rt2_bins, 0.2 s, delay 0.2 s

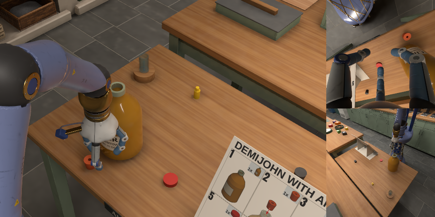R 449 -18 202, 0 0 -100, 98 18 0, 56, tips 0 -36 146, 31 18 147, -31 18 147. Base. Camera -174 -369 1080, 67 21 -71, 31 -95 2

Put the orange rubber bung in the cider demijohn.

0 143 144 113 129 128 101 154 128 128 128 128 128 128 128 128 128 128 128 128
